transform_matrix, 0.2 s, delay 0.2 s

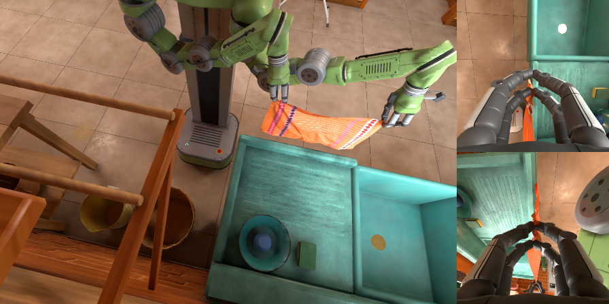R 263 364 318, 11 32 -94, -99 2 -11, 0, tips 18 -2 147, 18 8 148, -18 5 147, -18 -5 147. L 266 763 316, 10 26 -96, 100 -1 10, 0, tips 18 5 147, 18 -6 148, -18 -8 149, -18 6 148. Camera 790 251 938, -40 -4 -91, -21 98 6
right matrix: 0.018 -0.993 0.115 0.263 -0.947 0.020 0.321 0.364 -0.321 -0.114 -0.940 0.318; gripper: 0.000; thumb: 0.018 -0.002 0.147; index: 0.018 0.008 0.148; middle: -0.018 0.005 0.147; ring: -0.018 -0.005 0.147
left matrix: -0.012 0.995 0.097 0.266 0.965 -0.014 0.262 0.763 0.262 0.097 -0.960 0.316; gripper: 0.000; thumb: 0.018 0.005 0.147; index: 0.018 -0.006 0.148; middle: -0.018 -0.008 0.149; ring: -0.018 0.006 0.148

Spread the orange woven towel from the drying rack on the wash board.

right matrix: 0.018 -0.993 0.114 0.263 -0.947 0.020 0.321 0.365 -0.321 -0.114 -0.940 0.318; thumb: 0.018 0.010 0.140; index: 0.018 -0.013 0.138; middle: -0.018 -0.013 0.138; ring: -0.018 0.013 0.138
left thumb: 0.018 -0.008 0.141; index: 0.018 0.014 0.138; middle: -0.018 0.014 0.137; ring: -0.018 -0.014 0.138
